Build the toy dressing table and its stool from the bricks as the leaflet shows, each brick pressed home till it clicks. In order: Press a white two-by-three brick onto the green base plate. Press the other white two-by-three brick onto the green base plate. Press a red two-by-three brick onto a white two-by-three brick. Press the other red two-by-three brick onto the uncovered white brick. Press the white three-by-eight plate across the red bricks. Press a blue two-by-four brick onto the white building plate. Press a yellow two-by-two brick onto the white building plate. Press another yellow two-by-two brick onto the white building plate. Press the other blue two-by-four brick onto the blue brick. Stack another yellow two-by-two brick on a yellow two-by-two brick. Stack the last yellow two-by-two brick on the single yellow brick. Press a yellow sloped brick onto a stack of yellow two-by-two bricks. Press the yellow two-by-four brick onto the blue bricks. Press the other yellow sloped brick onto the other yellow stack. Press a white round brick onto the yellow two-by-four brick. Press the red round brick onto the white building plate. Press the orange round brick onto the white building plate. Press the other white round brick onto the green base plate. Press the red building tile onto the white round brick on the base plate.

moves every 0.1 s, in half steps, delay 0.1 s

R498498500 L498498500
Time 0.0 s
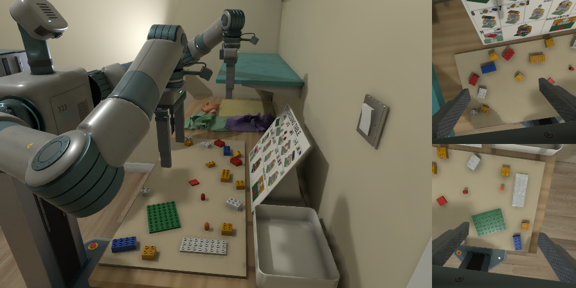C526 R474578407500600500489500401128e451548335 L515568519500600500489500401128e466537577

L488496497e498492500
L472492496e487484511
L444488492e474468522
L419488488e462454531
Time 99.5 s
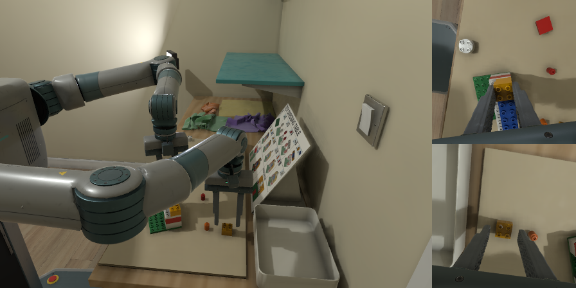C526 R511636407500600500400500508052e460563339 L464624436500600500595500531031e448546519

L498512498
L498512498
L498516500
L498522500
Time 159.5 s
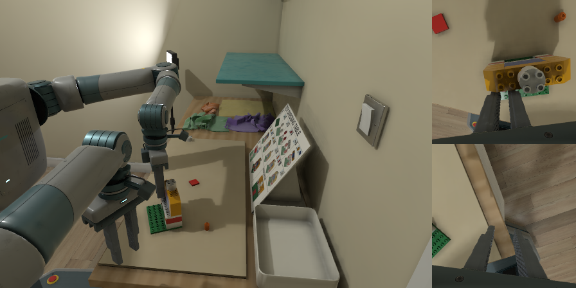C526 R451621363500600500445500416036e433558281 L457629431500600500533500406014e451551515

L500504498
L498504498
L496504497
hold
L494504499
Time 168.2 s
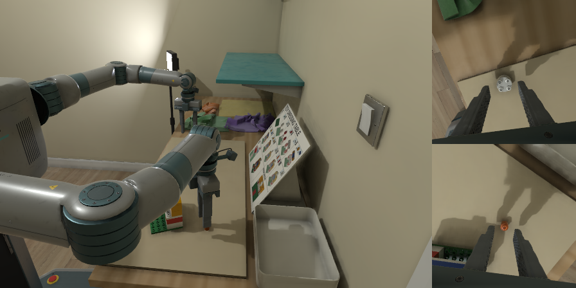C526 R494636409500600500533500405036e459567331 L467635569500600499597500476052e382560576

hold
hold
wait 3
L497496495
L497496493
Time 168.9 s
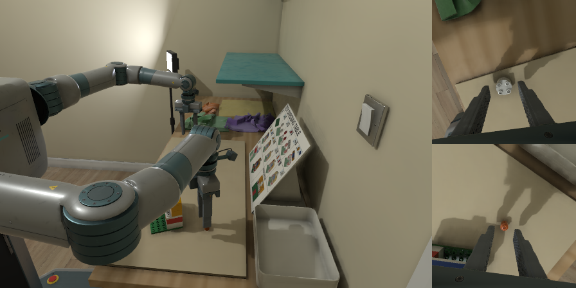C526 R494636409500600500533500405036e459567331 L467637569500600500597500476052e382561576

hold
hold
hold
R496516497
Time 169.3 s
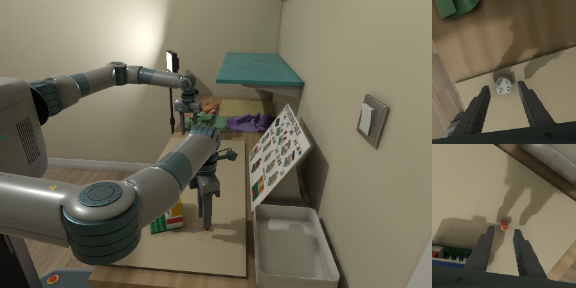C526 R494636409500600500533500405036e459567331 L467637569500600500597500476052e382561576

R496532497
R496538497
R498532498
hold
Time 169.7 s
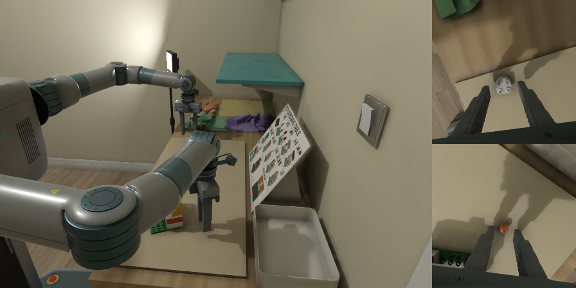C526 R494642409500600500533500405036e458570331 L467637569500600500597500476052e382561576

R498508498500500500464
hold
hold
R498498500
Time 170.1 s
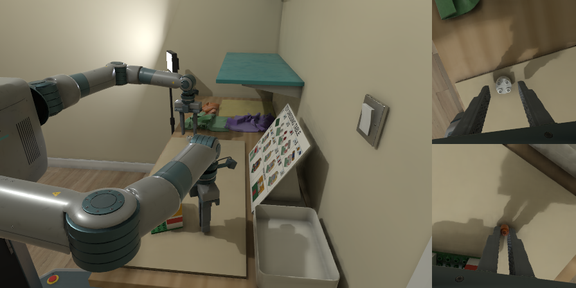C526 R494643409500600499532500405014e458570332 L467637569500600500597500476052e382561576

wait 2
R498478498
R496456499
R486424499
R473400501
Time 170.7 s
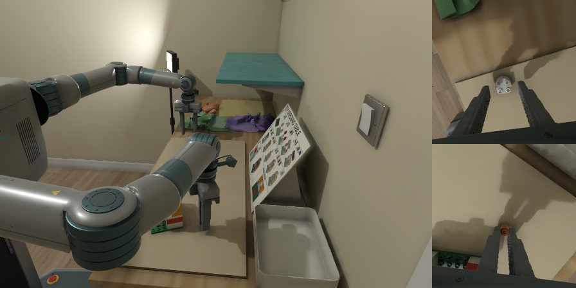C526 R494640409500600500533500405014e459569331 L467637569500600500597500476052e382561576

R463378501
R453366501
R443364501
R430370505
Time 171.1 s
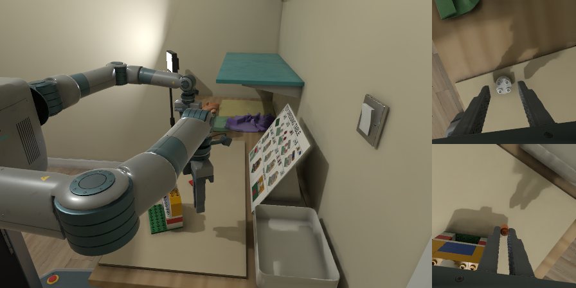C526 R489622409500600500532500405014e458559330 L467637569500600500597500476052e382561576

R405400506
R384440508
R384508508
R403564506
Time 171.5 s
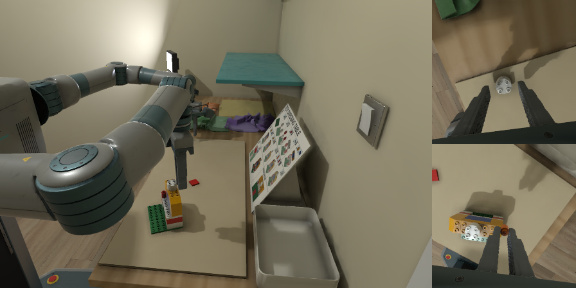C526 R473604411501600500532499405014e457549328 L467637569500600500597500476052e382561576

R434604504
R461612501e504564499
R480594500
R488568500
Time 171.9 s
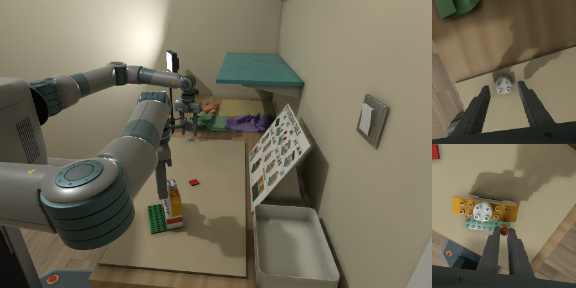C526 R462620412500600499532499405014e458558327 L467637569500600500597500476052e382561576

R494538499
hold
hold
hold
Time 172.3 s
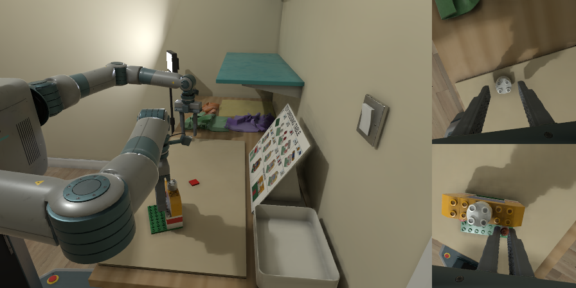C526 R462627412500600499532500405014e458561327 L467636569500600500597500476052e382561576

hold
R504502501
R512504502
R514506503
R510508502
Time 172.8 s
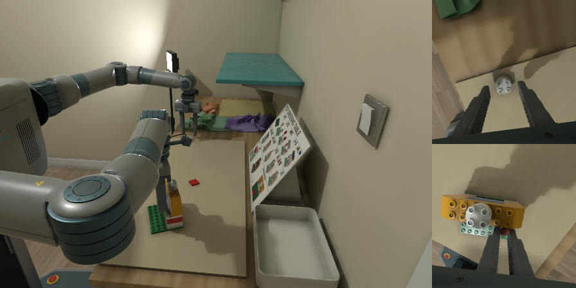C526 R463627412500600499533500405014e458562328 L467636569500600500597500476052e382561576

R504508501
R500506498
R498506498
R498508498
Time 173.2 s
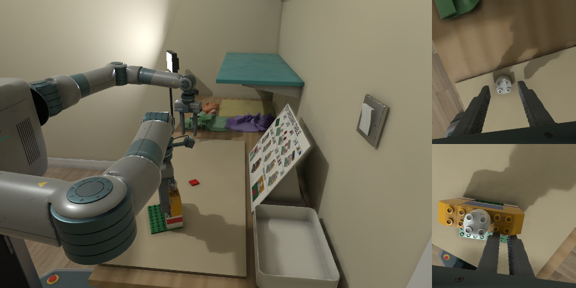C526 R464629412500600499533500405014e458563328 L467637569500600500597500476052e382561576

R498512498
R498514500
hold
hold
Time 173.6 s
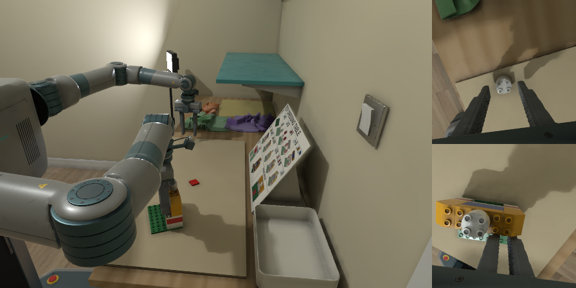C526 R464630412500600499533500405014e458563328 L467636569500600500597500476052e382561576

hold
R498504498 L498514500
R498500498 L498530500500498500500
L498536500
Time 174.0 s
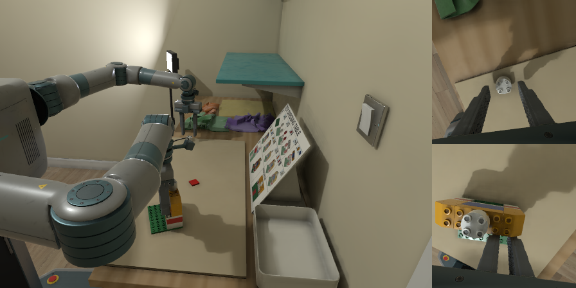C526 R464630412500600500532500405014e458563328 L467638569500600500597500476052e382561576

R498498498500500500514 L500528500
L498514498
L498506498
hold
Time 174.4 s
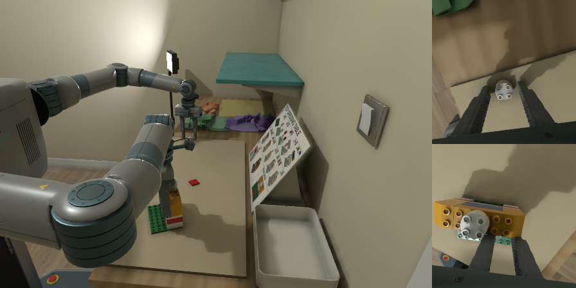C526 R464630412500600499533500405028e458564328 L467643569500600500597500477052e383563576

L498498498500500500460
L498496498500500500460
L498496498500500500460
L498496498500500500490
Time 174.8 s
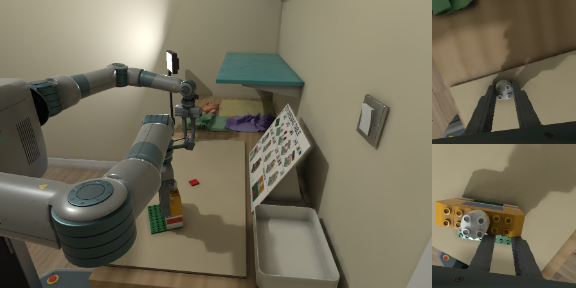C526 R464630412500600499533500405028e458563328 L467643569500600500597500477030e383563576

L498496500500500500490
L498496500500500500490
hold
L498498498
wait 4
R498478500 L497482485502502500500
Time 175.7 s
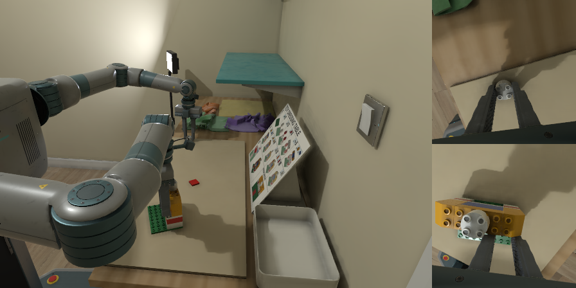C526 R464630412500600499533500405028e458563328 L467643569500600500597500477030e383563576

R498452498 L496466469502506500500
R497412495 L492452435500512500500
R494388487 L488450404500518500500e509484496
R485390450 L485450375500524500500e520484494
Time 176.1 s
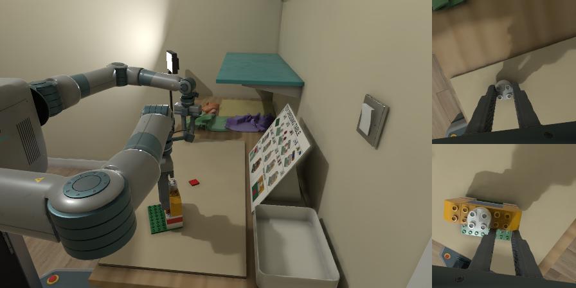C526 R464622412500600500532500405028e458560328 L467638563500600500596500473030e383562576

R476416404 L482450358500528500500e531482490
R467452365 L482452350498530502500e541484486
R463480344502500500516 L481452346498530502500e550482481
R460502338 L481456346498530502500e559480477
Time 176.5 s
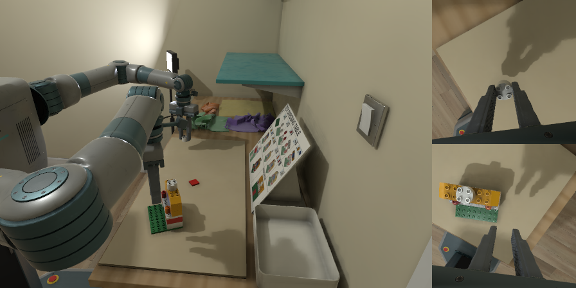C526 R461609397500600500532500405028e454551316 L464630540500600501591500458030e386559575

R458516337500500502500 L481456346500528502500
R458526347 L481458346500530502500
R463532363 L483458346498530502500
R472532393 L483460346498530500500e591472448
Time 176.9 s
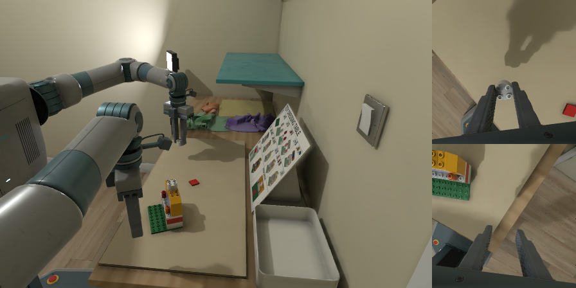C526 R455611371500600501533501405044e441554291 L462623515500600501583501444030e396556571

R480526423 L483462344498530500500e597466439
R488518457 L481464346498530500500
L481464346498530502500
R495502493 L481464346498530502500
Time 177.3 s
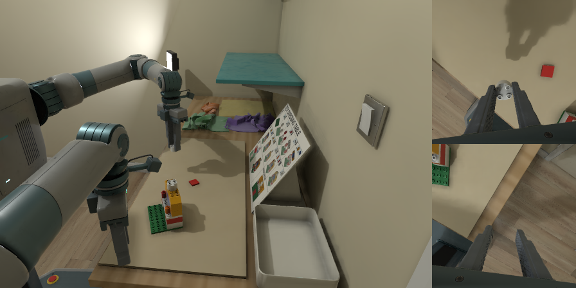C526 R452615359500600500533501405044e430558278 L460617489501600501572500430030e411550562

L481466344500530502500e607464400
L481468344500530500500e602460391
R498498500 L481468344500530500500
L481472344498530500500
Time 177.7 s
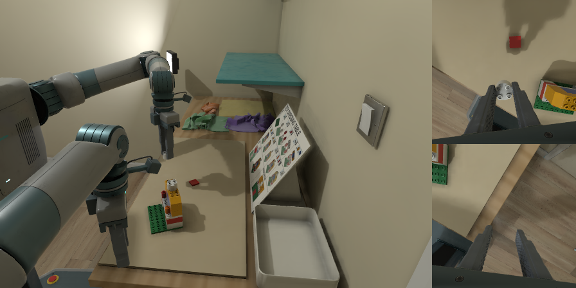C526 R452616358500600500533500405044e429558277 L457612464500600501559501419030e429544546

L481480344498530500500
L483498346498530500500e579488363
L484522352498528500500e572502361
L485564377498524500500e561534383
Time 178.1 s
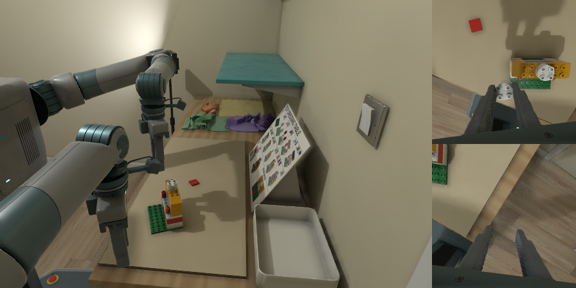C526 R452616358500600500533500405044e430558277 L455610438500600501544501410030e444540525

L488602406498518500500e548560407
Re500496500 L490624437498512500500
L492622456498510500500
L495600473
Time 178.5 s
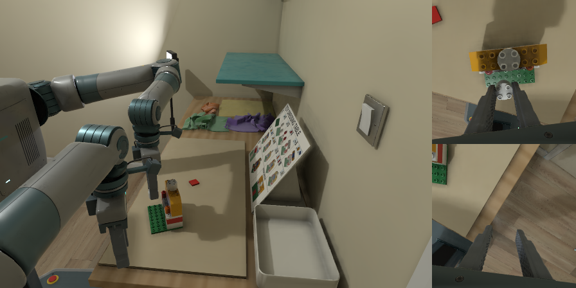C526 R452616358499600500533500405044e429558277 L453628421500600501534501406030e454550505

L495572483
L497540493
hold
hold
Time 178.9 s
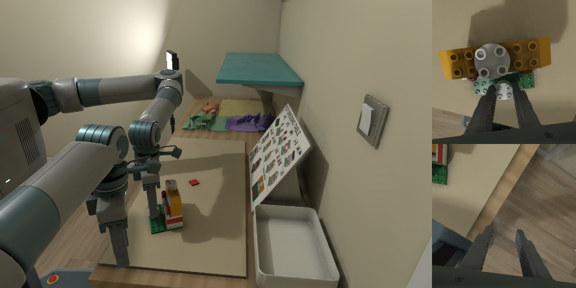C526 R452616358500600500533500405044e429557277 L453637419500600501532501405030e456556502

hold
L498500502
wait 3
R497498504 L499500504
R497498506 L499500506
hold
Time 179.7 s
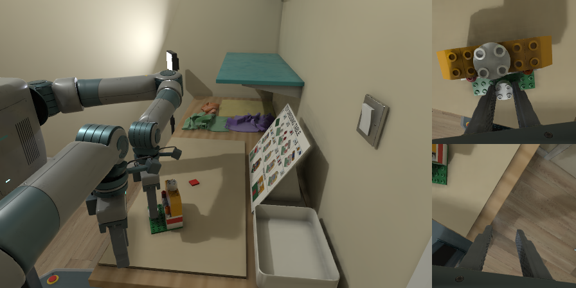C526 R452616358500600500532500405044e429557277 L453638419500600500532500405030e456556502

L497498504
hold
hold
L498506500
L498512500
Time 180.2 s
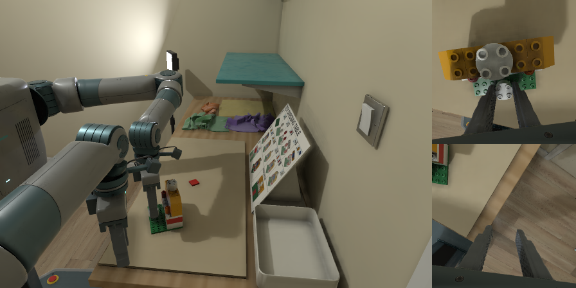C526 R451616359500600500533500405044e430557278 L453638420500600500532500405030e456556503

L498516500
L498516500
L498516500
L498516502
